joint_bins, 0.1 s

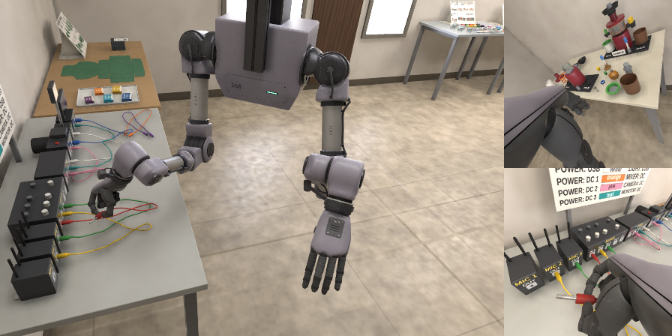R joints 12 -8 100 -36 -96 108, 506 -315 157, 47 12 -87, -25 -93 -26, 2, tips 16 34 108, 22 56 109, 5 45 62, -12 43 56, -28 40 50. L joints 19 13 118 13 -99 6, 522 321 262, 0 0 -100, -100 0 0, 96, tips 15 12 123, 26 -106 124, 5 -106 125, -16 -106 122, -40 -102 103. Torso joints 587. Base. Camera 1086 327 897, -78 -25 -57, -34 94 6

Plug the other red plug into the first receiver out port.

128 128 128 128 128 128 1 128 128 128 128 128 128 128 128 128 128 128 128 128 128 128 128 127 128 128 128 128 255 128 128 128 128 128 128 128 128 128 128 128 128 128 128 128 128 131 127 130
